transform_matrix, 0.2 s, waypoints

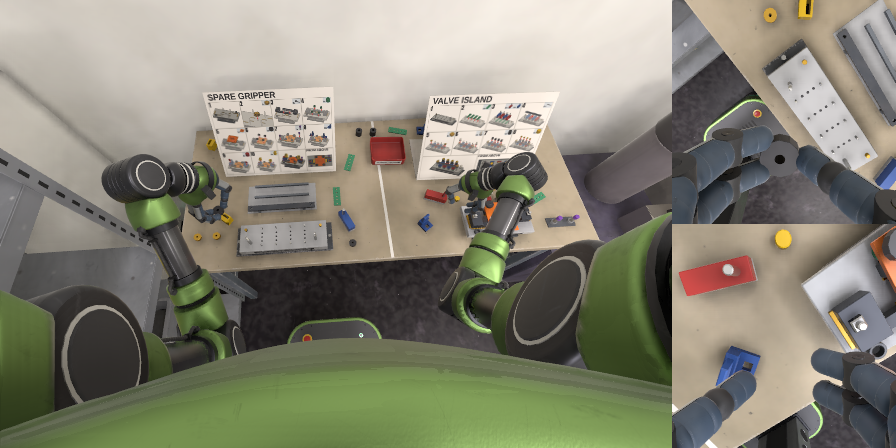R 484 -424 145, 1 -1 -100, -50 -87 1, 35, tips 0 -27 146, 12 26 147, -12 26 147. L 428 258 322, 0 0 -100, 75 -66 0, 14, tips 0 16 145, 12 -15 147, -12 -15 146. Base. Head -4 67. Camera 92 -5 965, 39 -3 -92, -7 -100 0
right matrix: 0.867 -0.499 0.009 0.484 -0.498 -0.867 -0.015 -0.424 0.015 0.008 -1.000 0.145; gripper: 0.035; thumb: 0.000 -0.027 0.146; index: 0.012 0.026 0.147; middle: -0.012 0.026 0.147
left matrix: 0.661 0.751 -0.001 0.428 0.751 -0.661 0.000 0.258 -0.001 -0.001 -1.000 0.322; gripper: 0.014; thumb: 0.000 0.016 0.145; index: 0.012 -0.015 0.147; middle: -0.012 -0.015 0.146
base: 0.000 0.000 0.000
head: -0.072 1.164

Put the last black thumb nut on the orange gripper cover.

right matrix: 0.973 -0.149 0.176 0.476 -0.139 -0.988 -0.069 -0.388 0.184 0.043 -0.982 0.144; thumb: 0.000 -0.027 0.145
left matrix: 0.661 0.751 -0.001 0.428 0.751 -0.661 -0.002 0.259 -0.002 0.000 -1.000 0.322; gripper: 0.000; thumb: 0.000 0.005 0.141; index: 0.012 -0.004 0.143; middle: -0.012 -0.007 0.143
